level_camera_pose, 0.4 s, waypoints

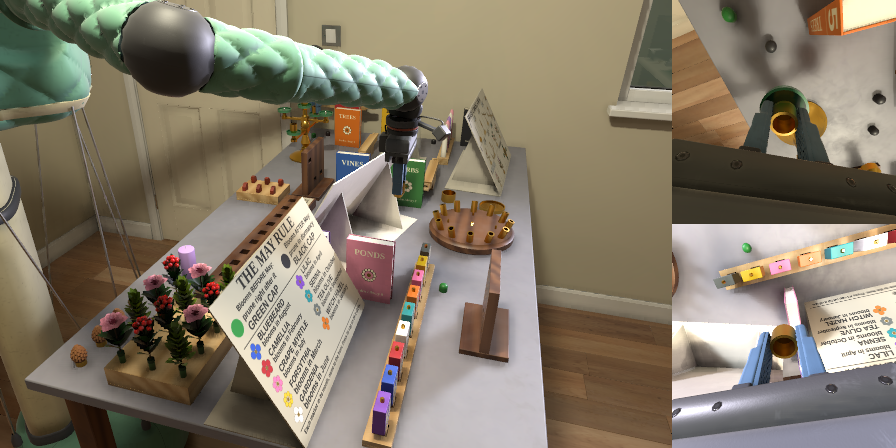R 137 453 1029, 0 100 0, -29 0 -96, 27. L -82 585 2102, 0 100 0, 66 0 -75, 26. Base. Camera 750, 0 47 88, 100 0 0
R534613507500600500471500404027 L479646775500600500566500425026 B500500500

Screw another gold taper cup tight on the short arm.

R534613507500600500471500404017 L480646775501600500590499457041
